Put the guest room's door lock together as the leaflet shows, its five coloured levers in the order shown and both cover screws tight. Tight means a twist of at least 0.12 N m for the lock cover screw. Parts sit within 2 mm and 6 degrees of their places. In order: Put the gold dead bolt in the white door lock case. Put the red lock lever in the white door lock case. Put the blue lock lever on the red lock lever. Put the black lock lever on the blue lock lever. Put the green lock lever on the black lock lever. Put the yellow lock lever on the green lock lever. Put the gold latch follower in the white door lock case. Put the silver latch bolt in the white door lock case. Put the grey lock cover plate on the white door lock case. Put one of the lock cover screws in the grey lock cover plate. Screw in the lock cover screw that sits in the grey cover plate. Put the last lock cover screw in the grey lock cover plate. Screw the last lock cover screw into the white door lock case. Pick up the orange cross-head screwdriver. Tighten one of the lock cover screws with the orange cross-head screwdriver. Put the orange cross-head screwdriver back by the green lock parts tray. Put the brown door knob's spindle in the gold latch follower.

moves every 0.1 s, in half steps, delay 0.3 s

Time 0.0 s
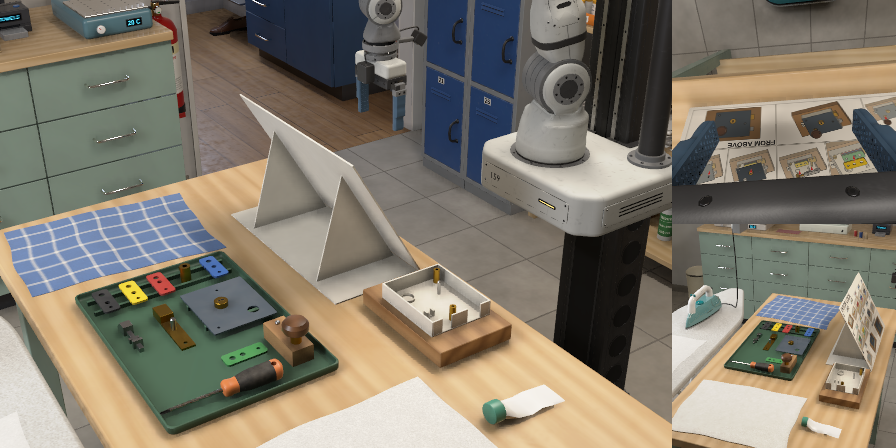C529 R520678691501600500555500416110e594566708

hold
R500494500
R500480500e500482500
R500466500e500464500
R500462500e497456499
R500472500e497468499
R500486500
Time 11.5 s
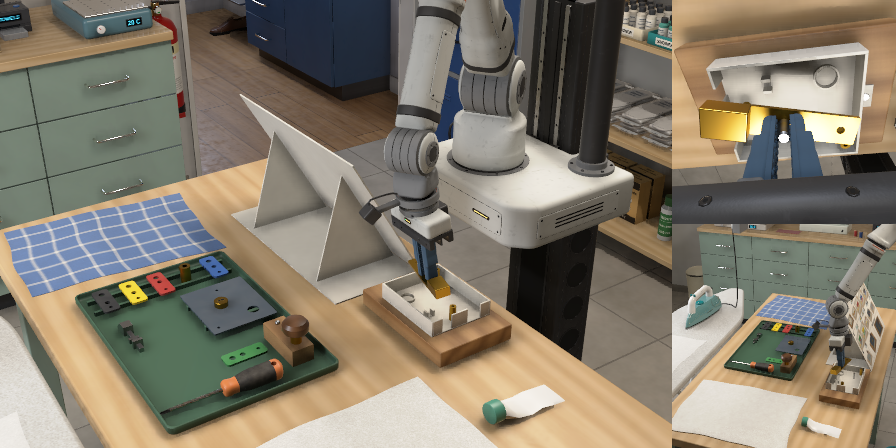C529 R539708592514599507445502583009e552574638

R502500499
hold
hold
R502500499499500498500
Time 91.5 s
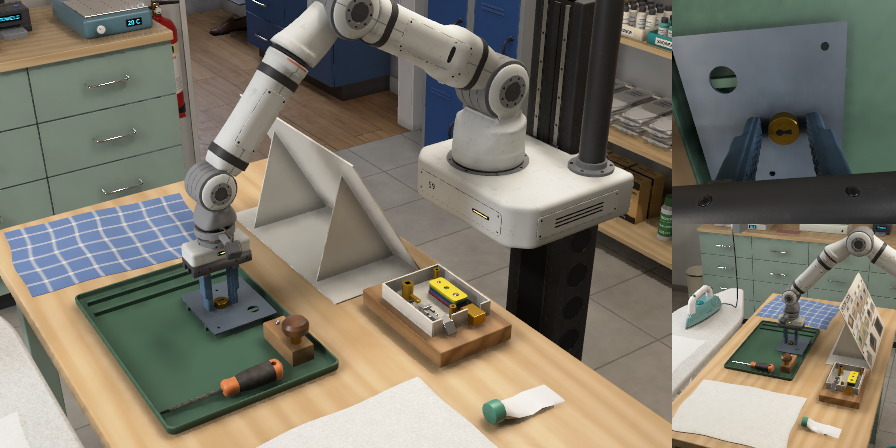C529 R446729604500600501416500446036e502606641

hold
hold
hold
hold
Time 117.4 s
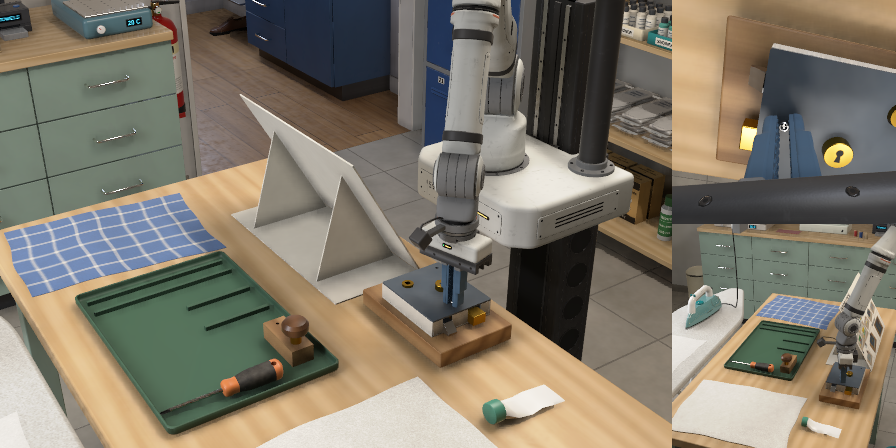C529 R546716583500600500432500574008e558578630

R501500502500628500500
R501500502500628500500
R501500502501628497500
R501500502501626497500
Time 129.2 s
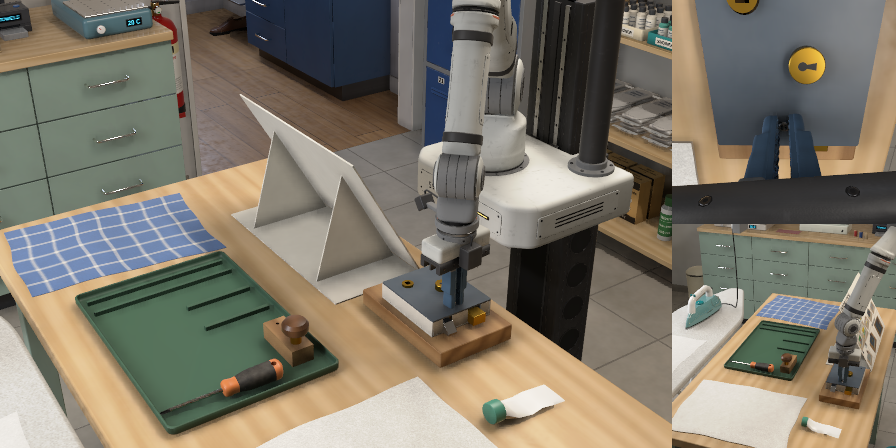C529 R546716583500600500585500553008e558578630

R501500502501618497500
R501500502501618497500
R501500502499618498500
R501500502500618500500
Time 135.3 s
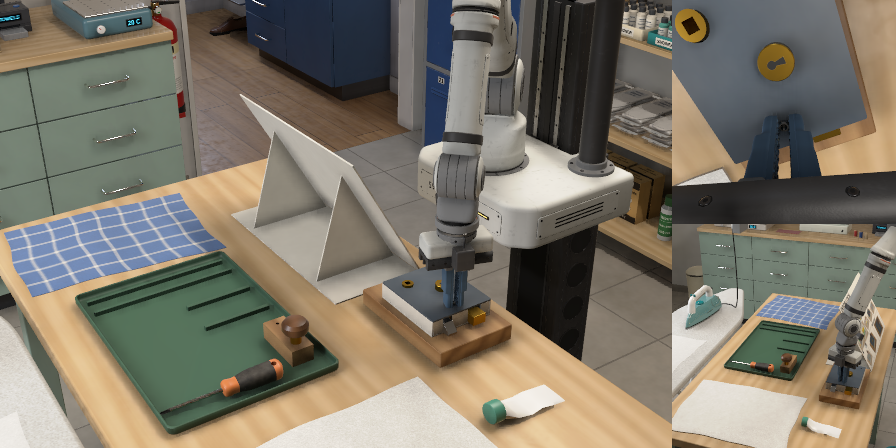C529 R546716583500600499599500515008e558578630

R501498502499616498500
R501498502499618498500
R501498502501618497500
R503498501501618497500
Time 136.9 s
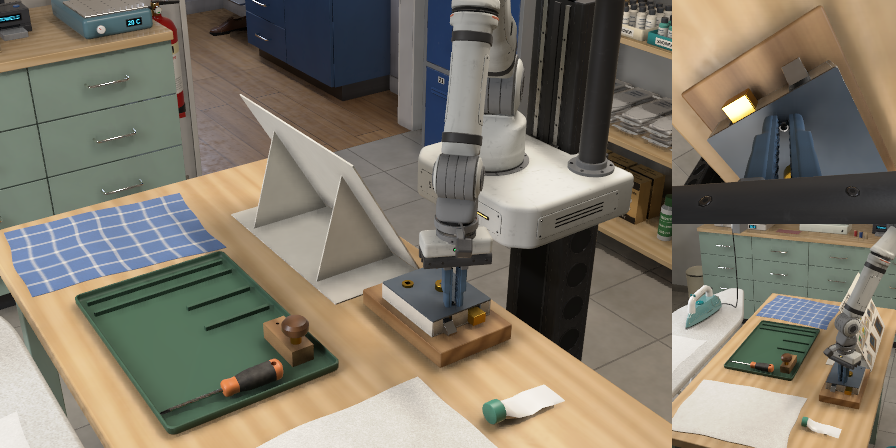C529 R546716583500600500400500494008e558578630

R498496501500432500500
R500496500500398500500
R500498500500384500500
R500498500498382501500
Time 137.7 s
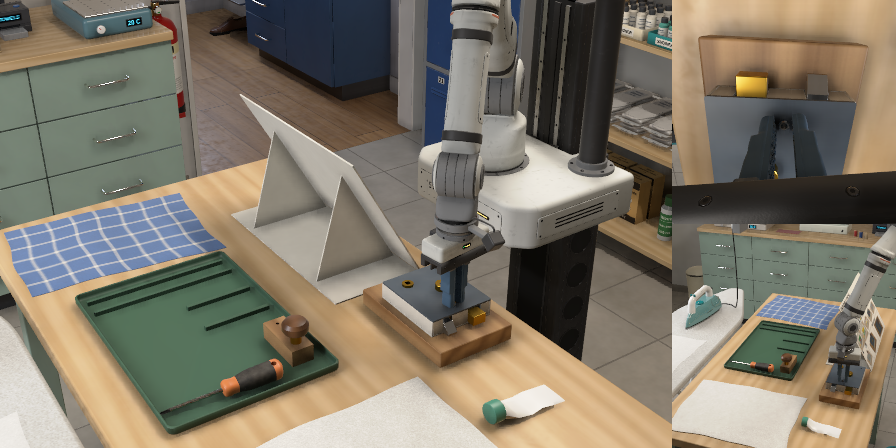C529 R546715583500600500431500428013e558577630

R500498500500384500500
R500500500501384502500
R500500500499382503500
R500500500500382500500
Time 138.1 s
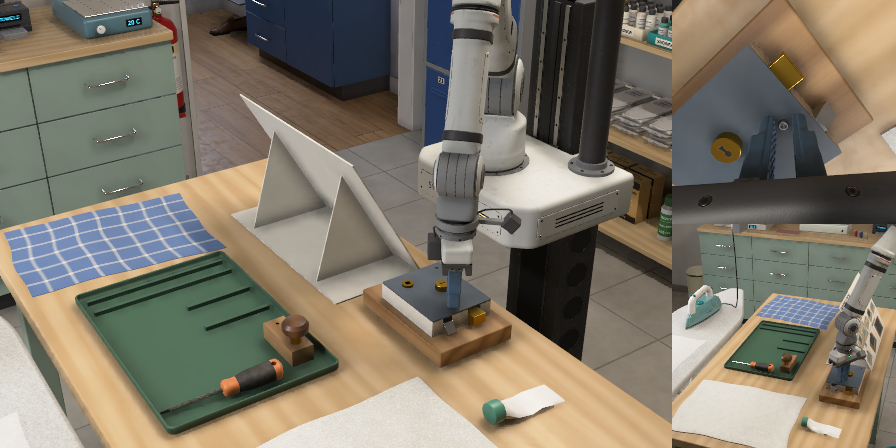C529 R546715583500600500516500401013e558577630

R501500502500384500500
R500500500501384502500
R500500500499382503500
R500498500499382503500
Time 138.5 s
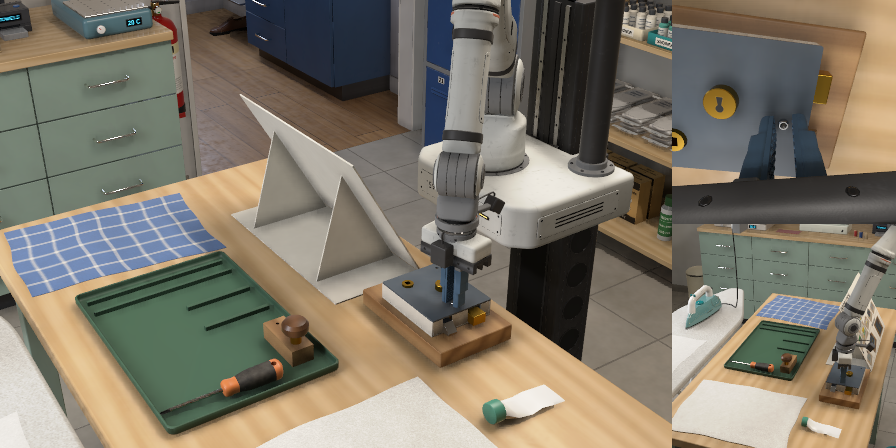C529 R546715583500600500577500436013e558577630

R500500500500384500500
R500500500501384502500
R500500500501382502500
R501500502501382502500
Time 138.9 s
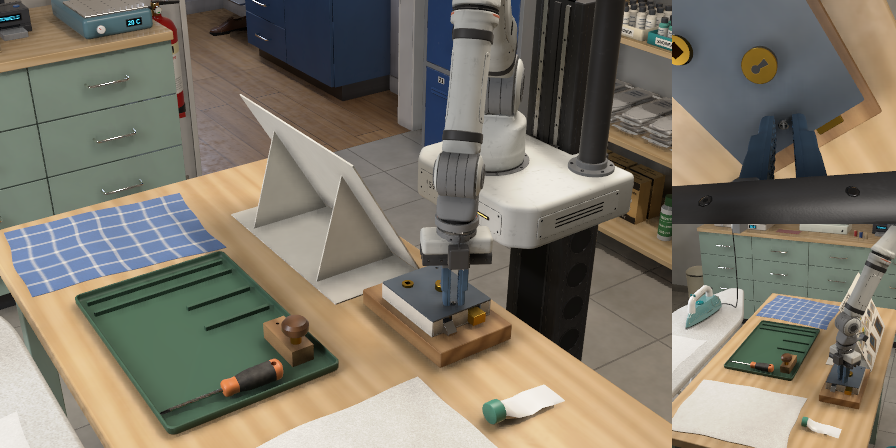C529 R546715583500600500599500513013e558577630

R500502500500384500500
R500504500500408500500
R500502500498450501500
hold
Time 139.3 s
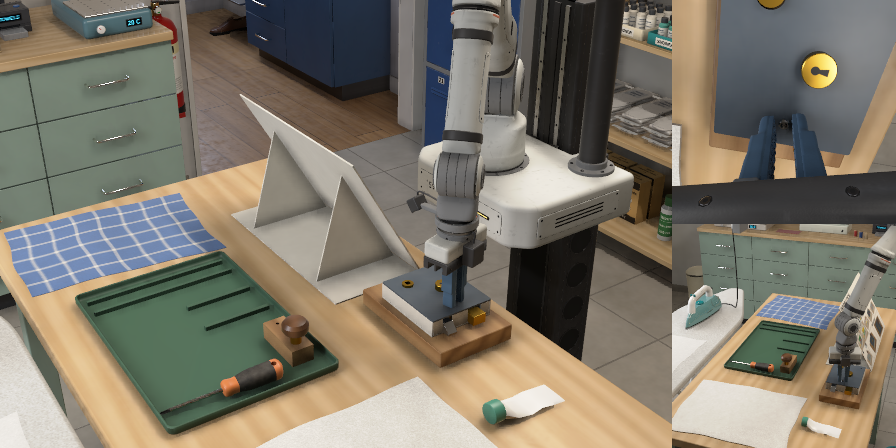C529 R546715583500600500558500581013e558577630

hold
hold
R500502500
R500502500500500500487
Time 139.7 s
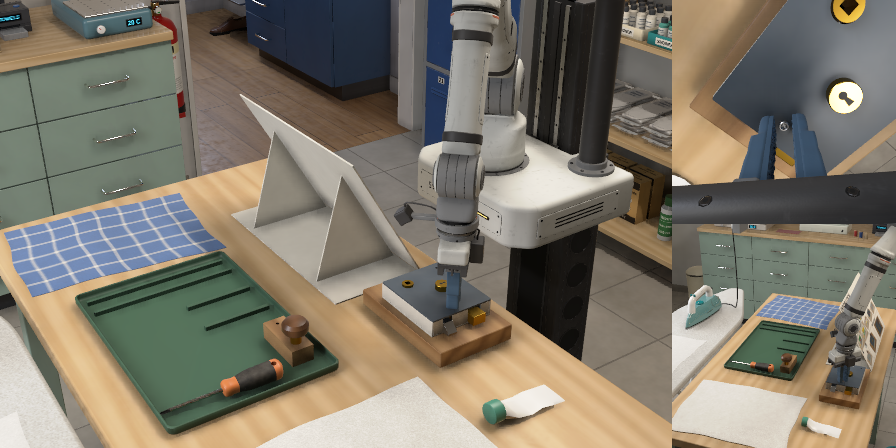C529 R546716583500600500519500598013e558578630

hold
hold
hold
R500500500500508500500
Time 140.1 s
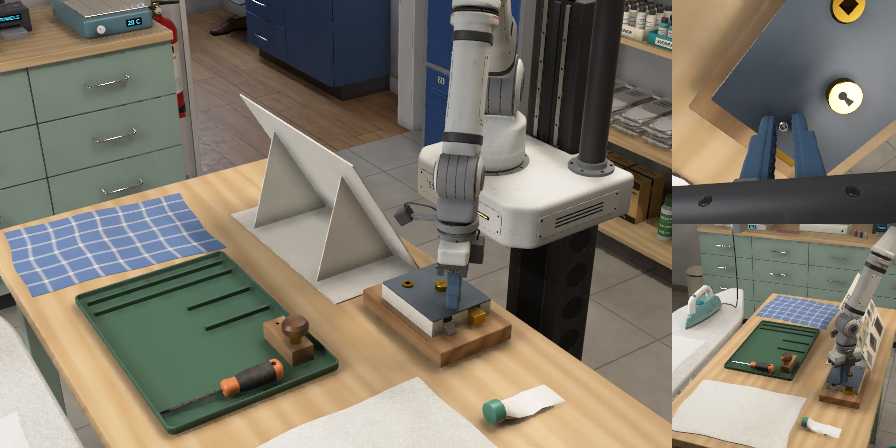C529 R546716583500600500520500598009e558578630

R500500500502546499500
R500500500502588499500
R500500500500612500500
R500500500499616498500
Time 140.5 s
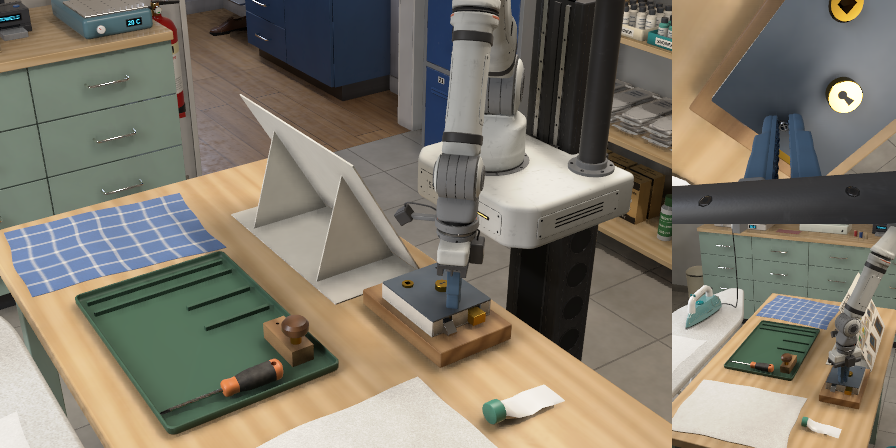C529 R546716583500600500524500597008e558578630

R500500500499618498500
R500500500501618497500
R501500502502618499500
R501498502499618498500
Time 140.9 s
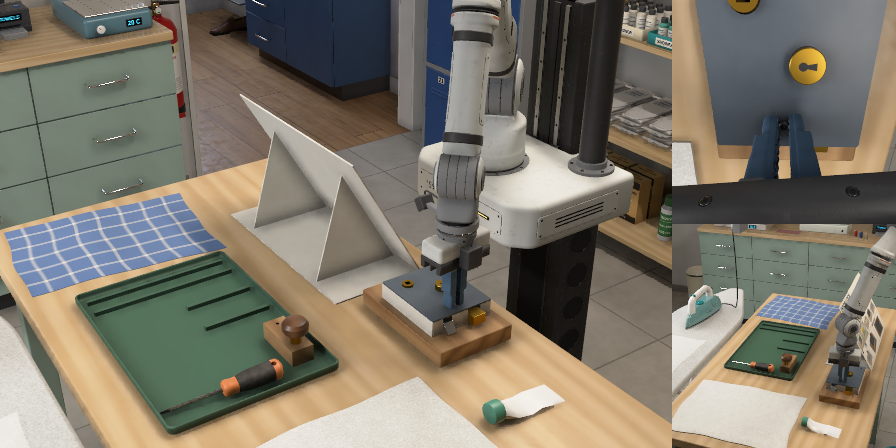C529 R546716583500600500585500553008e558578630

R501498502499616498500
R501498502499616498500
R501498502501618497500
R501498502501618497500
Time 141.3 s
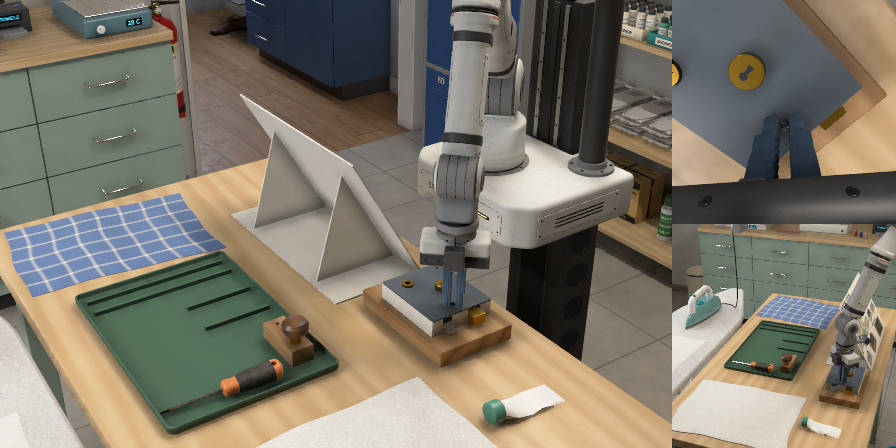C529 R546716583500600500597500474008e558578630

R501498502501618497500
R501498502500616500500
R501498502500616500500
R501498502499618498500
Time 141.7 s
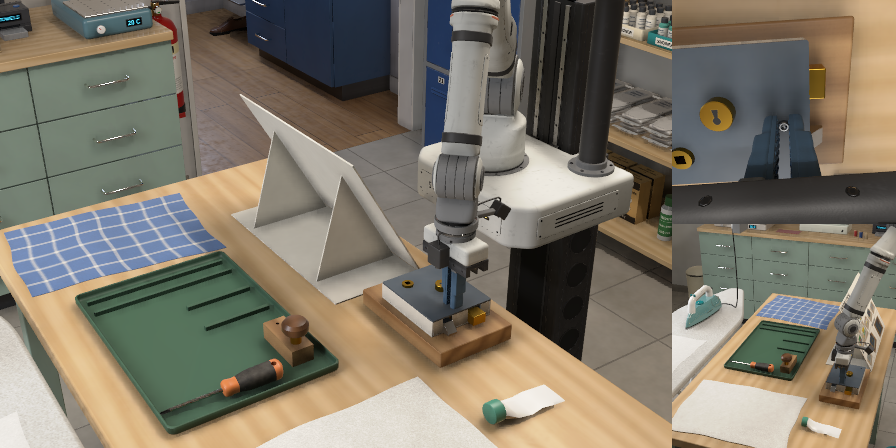C529 R546716583500600500547500412008e558578630

R502498499499618498500
R502498499499618498500
R502498499499616498500
R502498499499616498500
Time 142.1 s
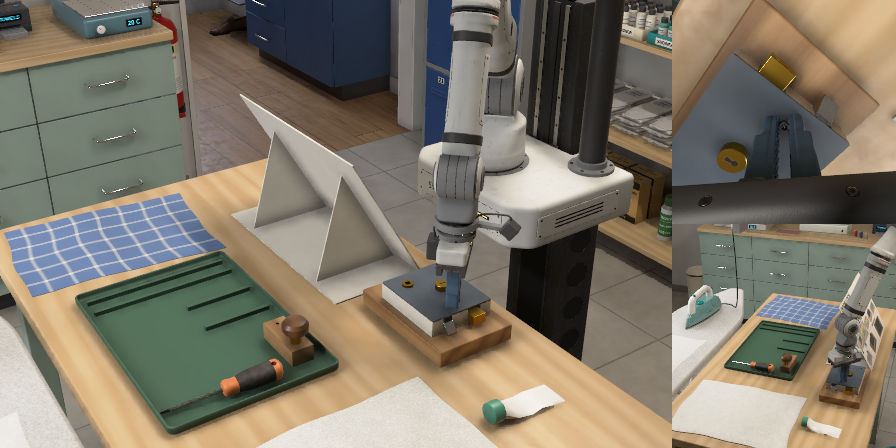C529 R546716583500600500467500406008e558578630

R502498499499618498500
R502498499499610498514
R500498500499572498506
hold
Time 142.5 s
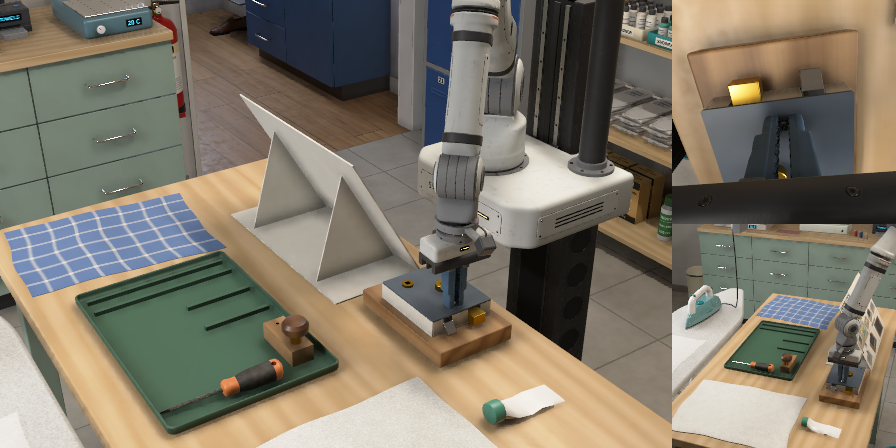C529 R546716583500600500409500460008e558578630

hold
R500500500500492500500
R500498500501450502500
R500496500501404502500
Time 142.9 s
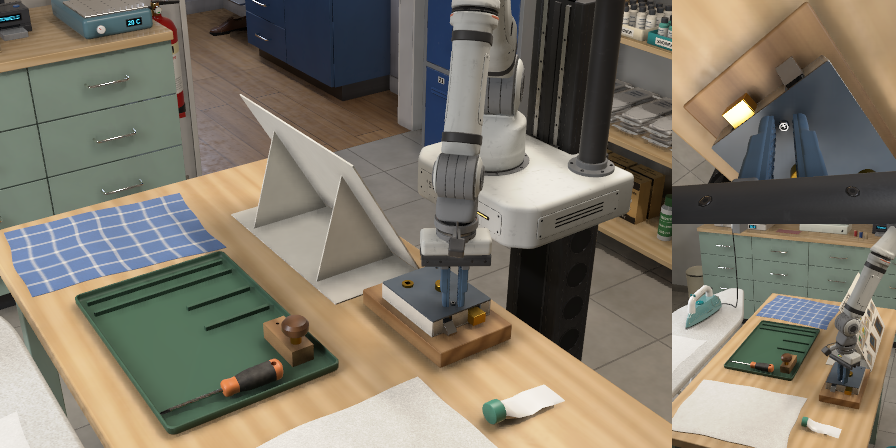C529 R546716583500600500400500501014e558578630

R500496500500378500500
R500498500500374500500
R500498500500372500500
R500498500501372502500
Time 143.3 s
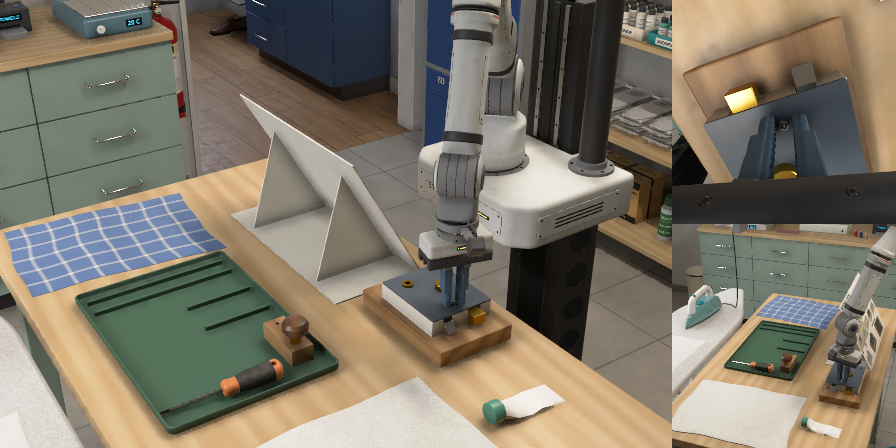C529 R546716583500600500409500458014e558578630

R500500500499372503500
R500500500498372501500
R500500500500372500500
R500500500501372502500
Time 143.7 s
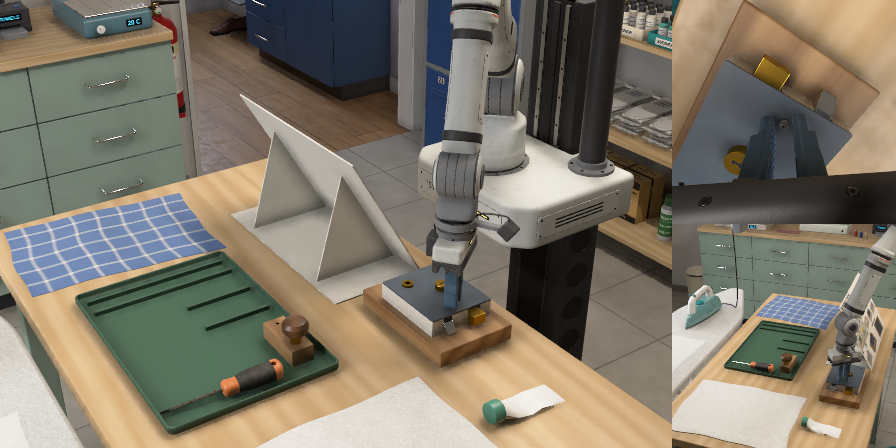C529 R546715583500600500476500403014e558577630

R500500500501372502500
R500500500501372502500
R500500500500374500500
R500500500500372500500
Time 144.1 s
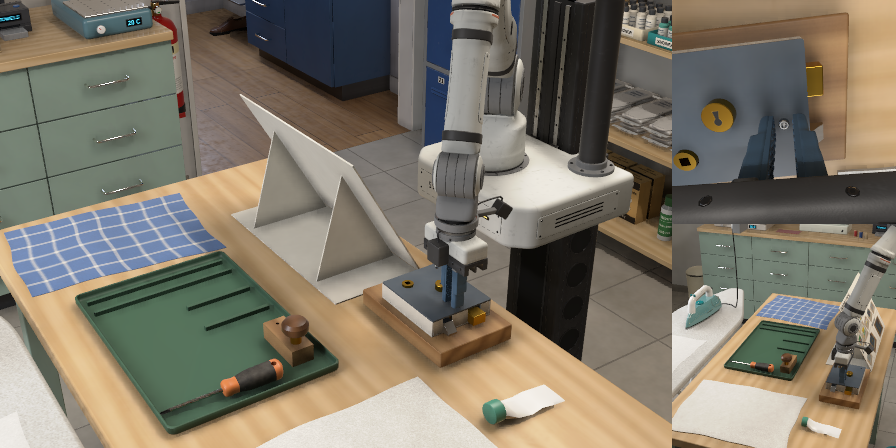C529 R546716583500600500561500421014e558577630

R500500500501372502500
R500500500499372503500
R501500502498372501500
R501500502500372500500
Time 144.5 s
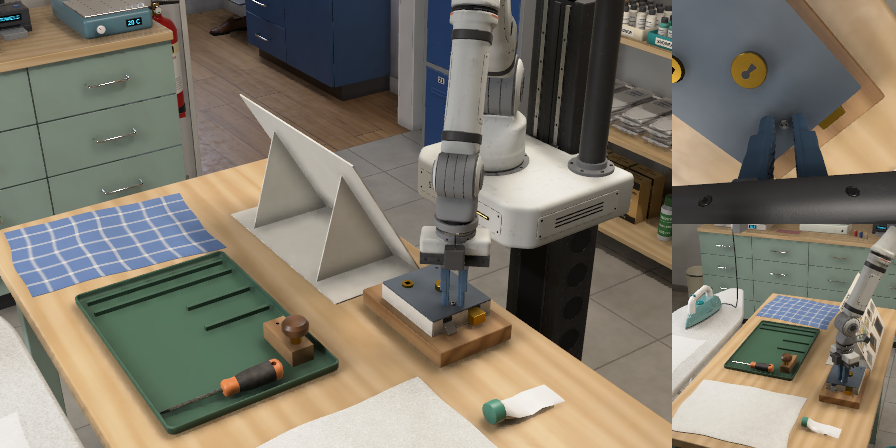C529 R546716583501600500600499498014e558578630

R500502500501372502500
R500504500501382502500
R500504500500422500500
R500500500500468500500
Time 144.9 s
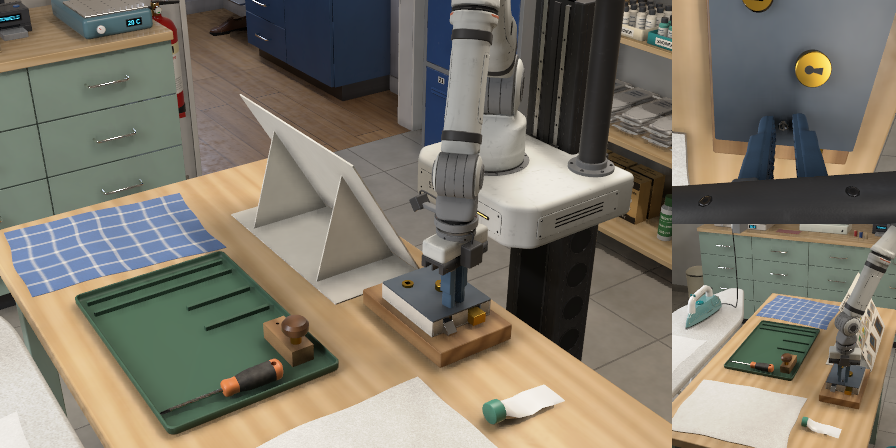C529 R546716583501600500564500577014e558577630

hold
hold
hold
hold
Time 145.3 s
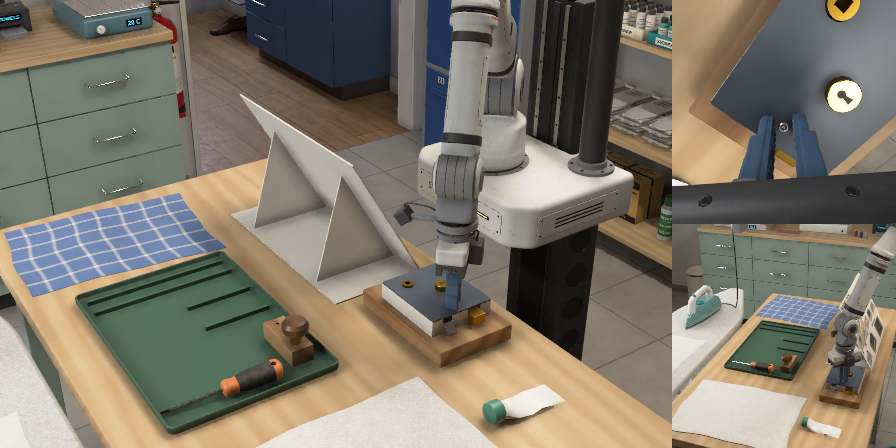C529 R546716583500600500523499597014e558578630

R500500500500500500486
hold
hold
hold
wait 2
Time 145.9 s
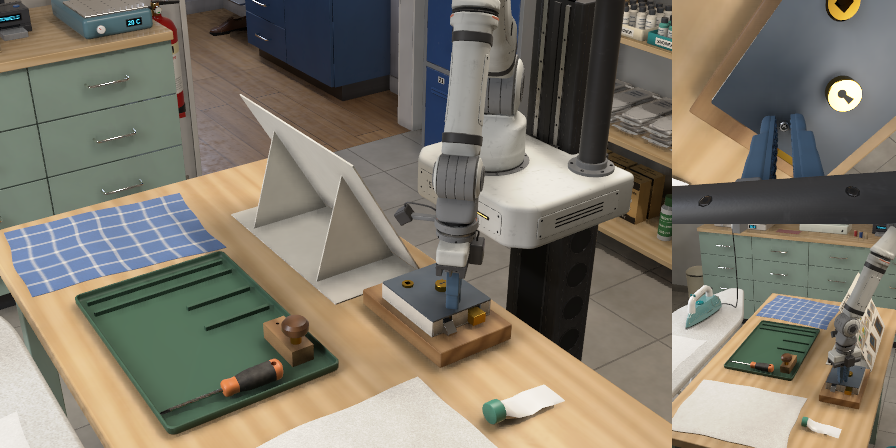C529 R546716583500600500524499597008e558578630

R500498500500506500500
R500498500500538500500
R500498500500574500500
R500498500500594500500
R500498500499598498500
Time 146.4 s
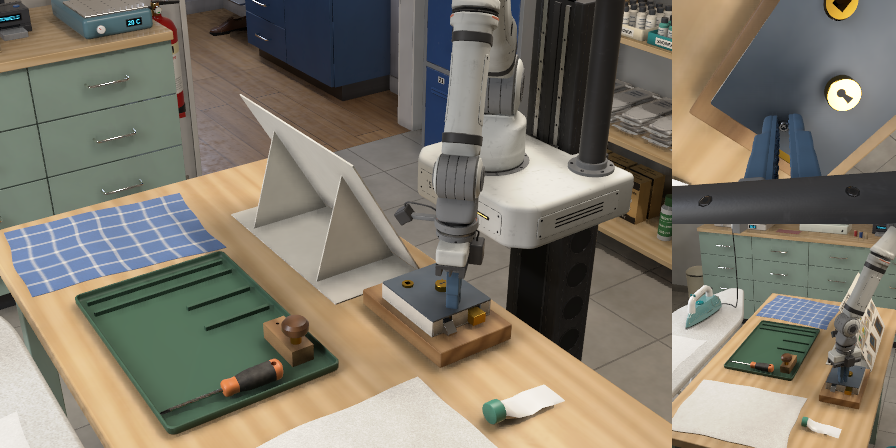C529 R546716583500600500527499596008e558578630

R500498500499598498500
R500498500500598500500
R500498500500598500500
R500498500499598498500
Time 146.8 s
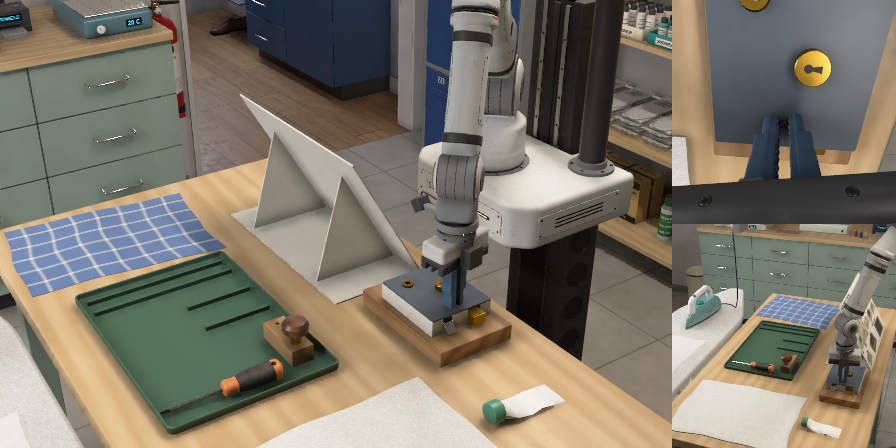C529 R546716583500600500580500560008e558578630

R500498500499598498500
R500498500499598498500
R500498500500598500500
R500498500500600500500
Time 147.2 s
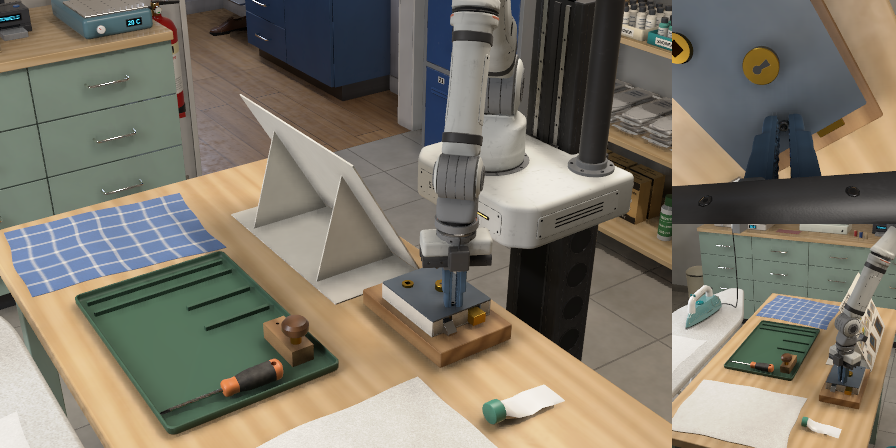C529 R546716583500600500600500496008e558578630

R500498500501600497500
R500500500499598498500
R500500500499598498500
R500500500500598500500
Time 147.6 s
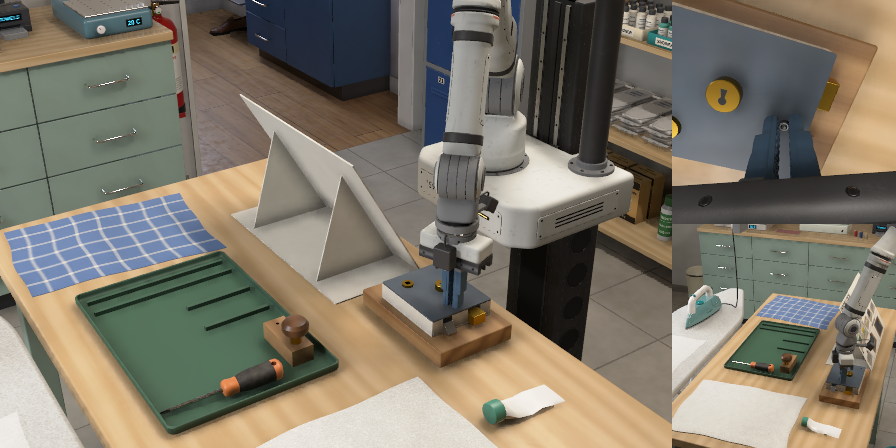C529 R546716583499600500574500433007e558578630

R500500500499598498500
R500500500499598498500
R500500500499598498500
R500500500500598500500
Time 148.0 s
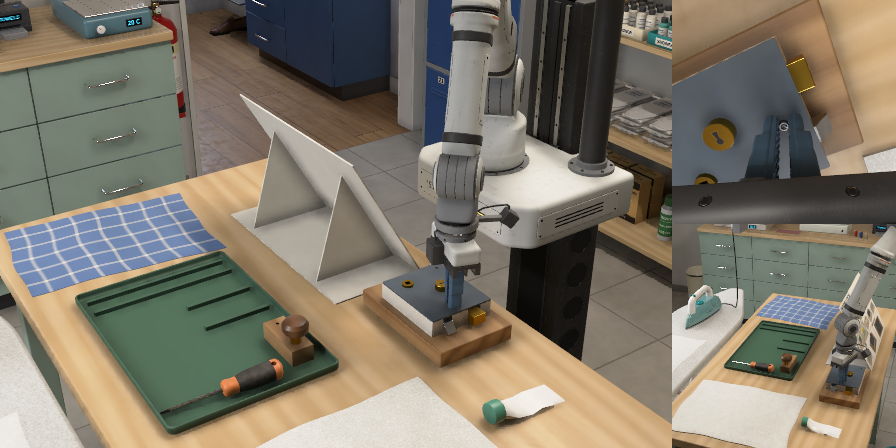C529 R546716583500600500515500401007e558578630

R500500500500598500500
R502500499499600498500
R502500499499600498500
R500500500500598500500
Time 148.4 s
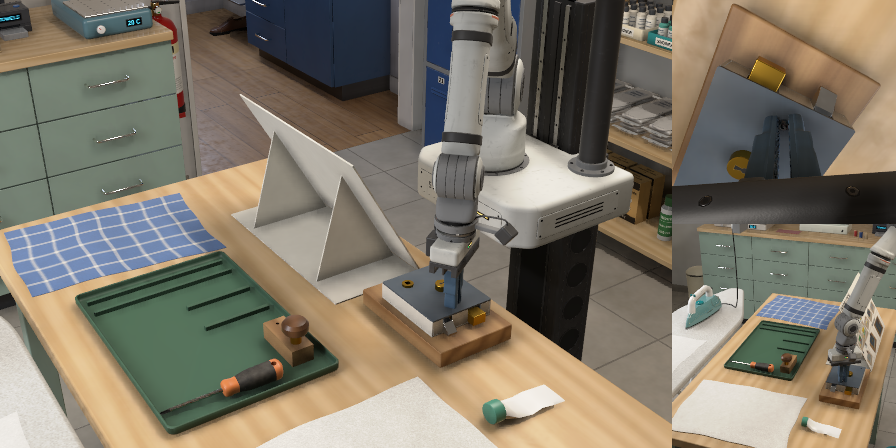C529 R546716583500600500449500414008e558578630

R500500500500598500500
R500500500499592498500
R500500500499560498500
hold
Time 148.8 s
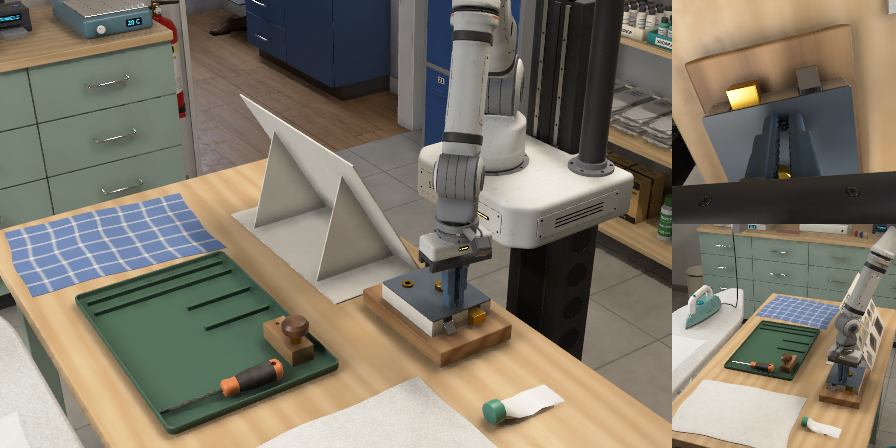C529 R546716583500600500406500466007e558578630

R501500502501504502500
hold
hold
hold
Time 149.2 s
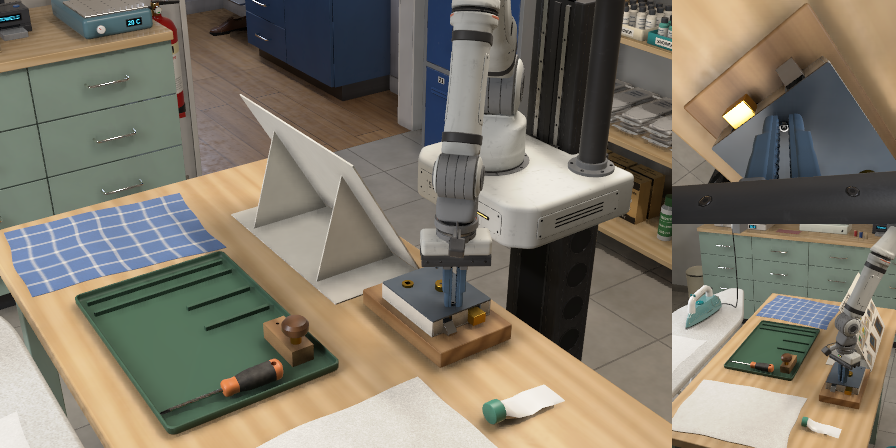C529 R546716583500600499400500501007e558578630

R501500502502500499514
R501500502502500499506
hold
hold
R495488498
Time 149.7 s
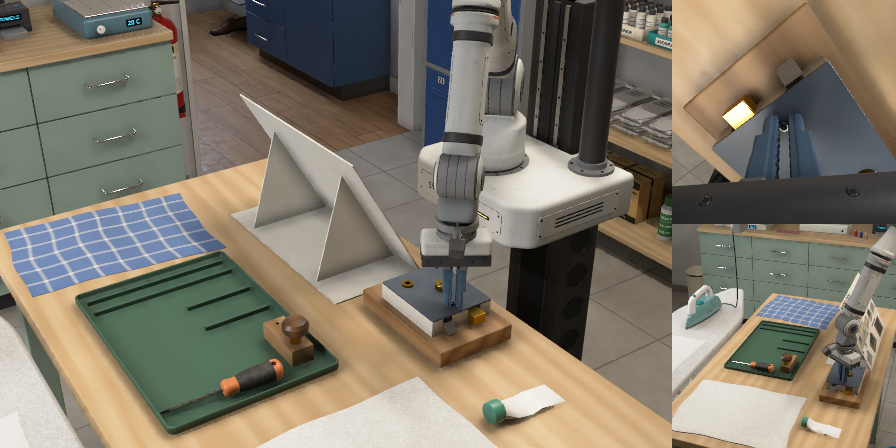C529 R546716583500600500400500501007e558578630

R483468498
R449458495498496501500
R403464491498492501500
R366480487500488500508
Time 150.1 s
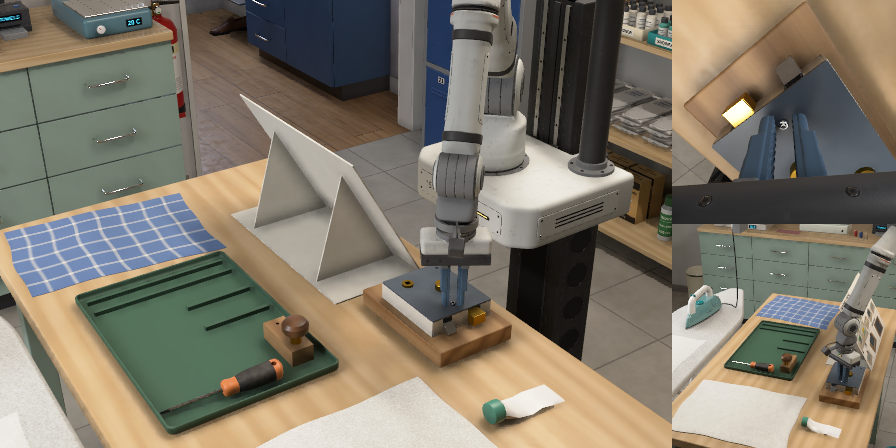C529 R545715583500600501400500501013e558578630

R350494487502486499500
R348502487500484500500
R350506487499482503500
R350510487499484503500
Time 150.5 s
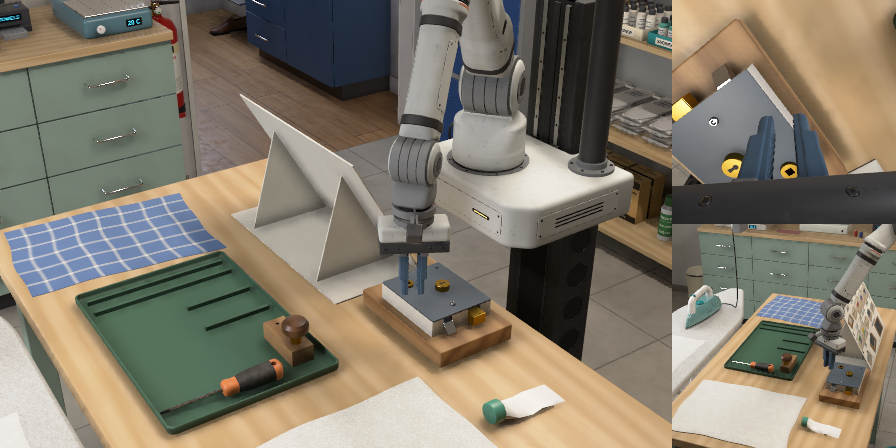C529 R525709581500600500400500495019e550577634

R350510487501486502500
R368510490501488502500
R398506491
R439504493499496503500
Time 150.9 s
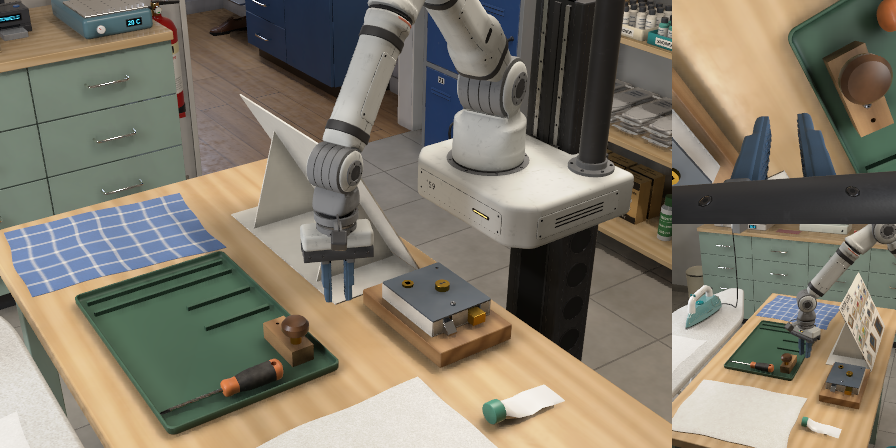C529 R495710578501600500401501484021e535584632

R473502497
hold
hold
hold
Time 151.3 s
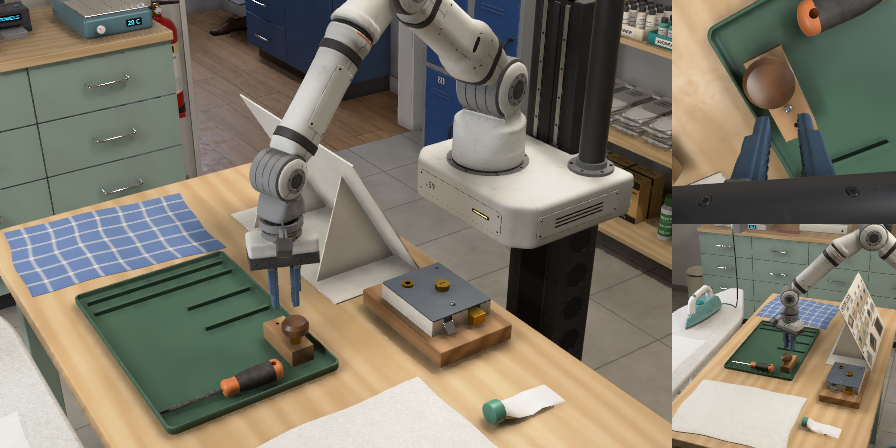C529 R476711576500600500402500479021e523593630

hold
hold
R500498500
hold
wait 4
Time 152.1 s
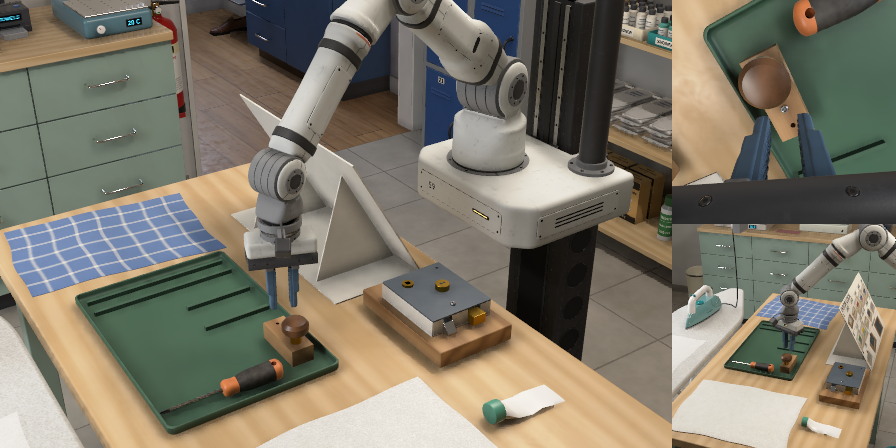C529 R476711576500600500402500479021e523593630

hold
R500502500
hold
R500502500
R500500500499500498500
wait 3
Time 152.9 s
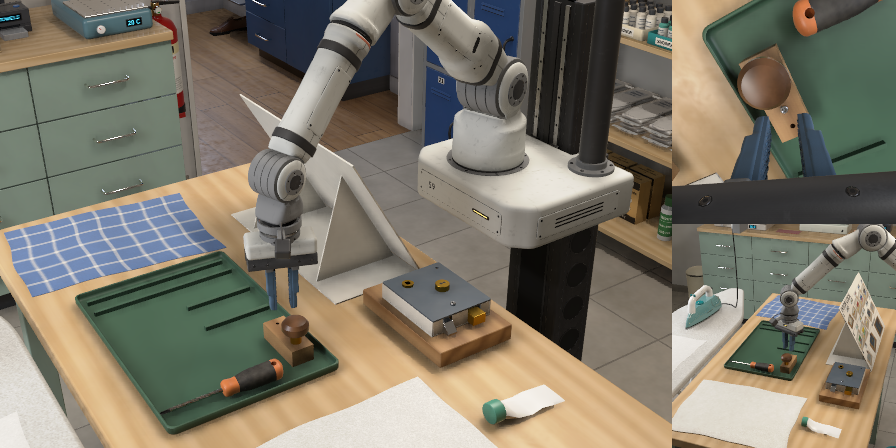C529 R476712576500600500402500479021e523593630

hold
R503498501
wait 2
R500500500
hold
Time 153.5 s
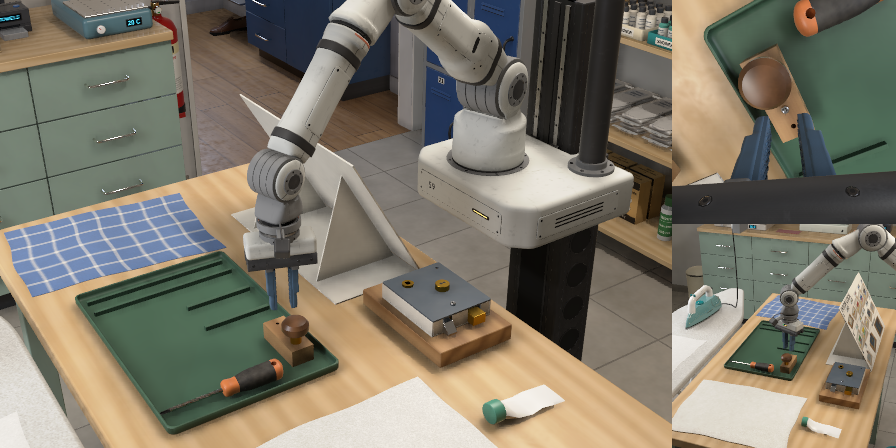C529 R476712576501600500402500479021e523593630

hold
R498512508
R496526514501500502500
R498544513
R500552504
R501552502
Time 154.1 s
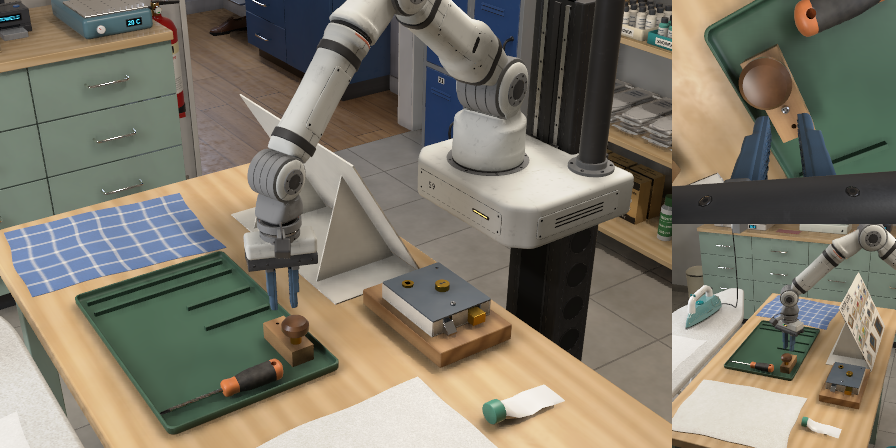C529 R476712576500600500402500479021e522593630

R500540500
R500522500
hold
R500502500500500500479
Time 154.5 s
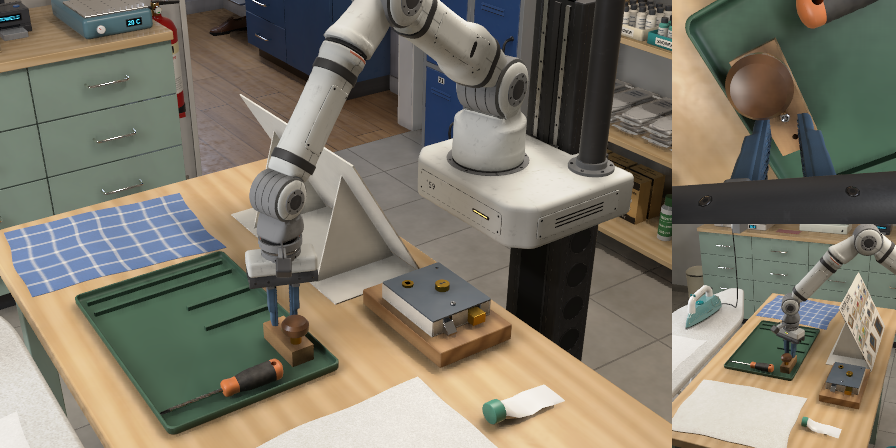C529 R476722578500600500402500479021e520598628

hold
hold
hold
hold
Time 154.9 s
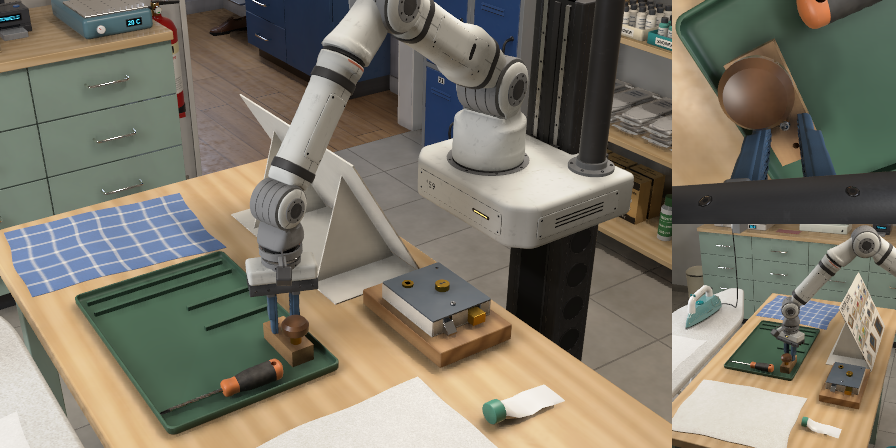C529 R476725578500600500402500479021e519600627

hold
hold
hold
R500484500
R500464500
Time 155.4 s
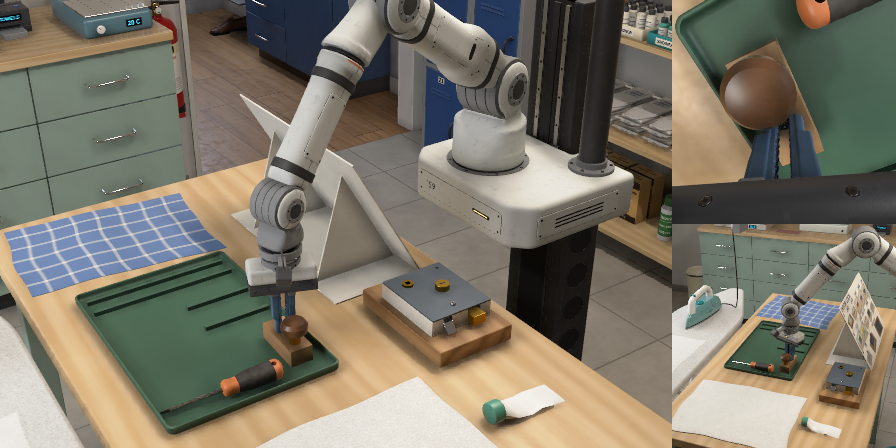C529 R476725578500600500402500479008e519600627

R503446501500492500500
R513438502500478500500
R536438503500450500500
R562442504502424499500
R578460504502408499500
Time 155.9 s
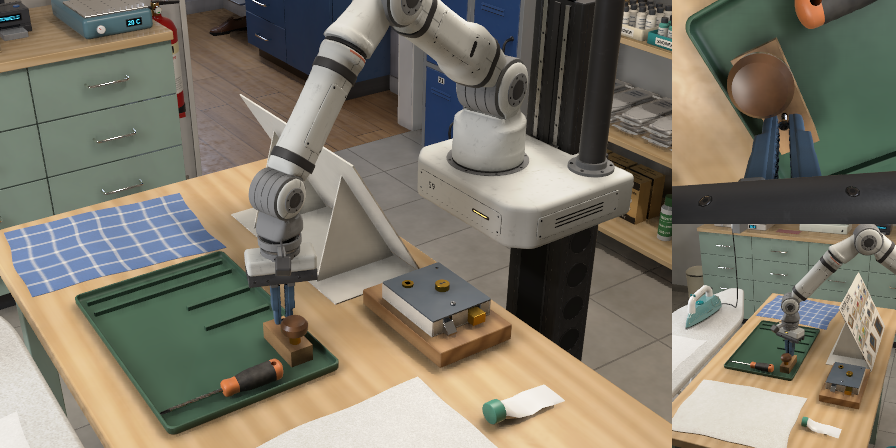C529 R476719578500600500403500477008e521596629

R581476505500406500500
R576492505500404500500
R574494504500404500500
R570498506502404499500
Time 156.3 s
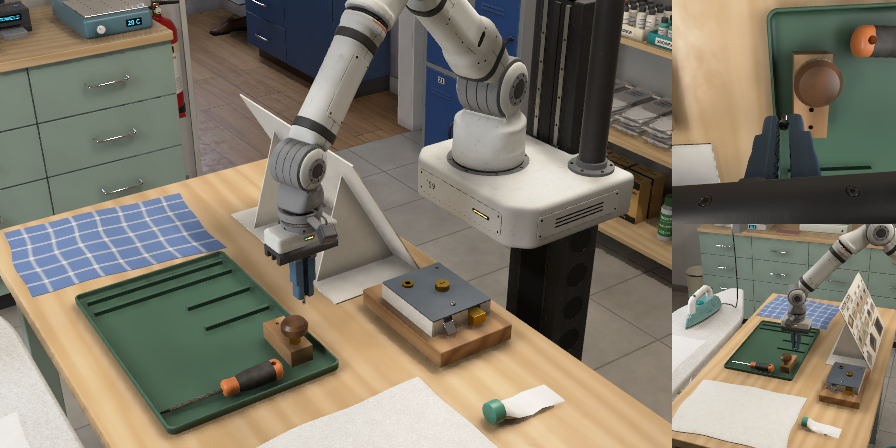C529 R486708579500600500424500436008e529587633

R566496511500404500500
R564498516500404500500
R562496520500404500500
R559498524500404500500
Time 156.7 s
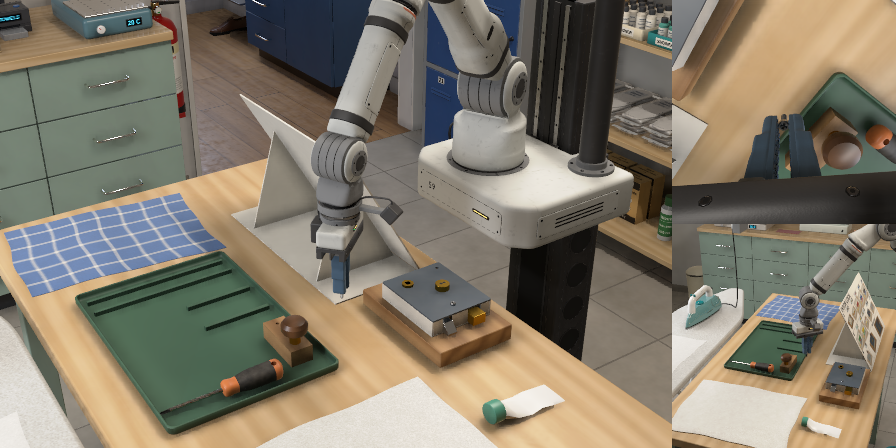C529 R501706580500600500481500402008e537581634

R558498529500404500500
R555498536501404502500
R553496541503404501500
R551496545502404499500
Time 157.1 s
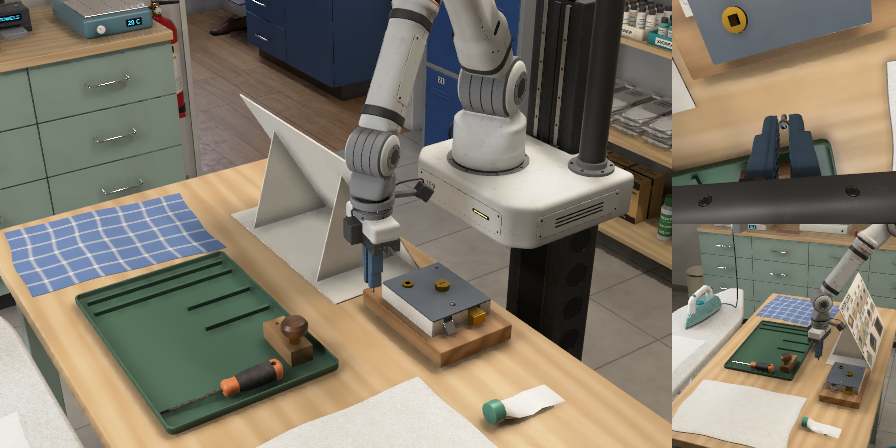C529 R514706584500600500546500411008e544577637

R548498548502404499500
R549498555500404500500
R552498560500404500500
R554502566500406500500
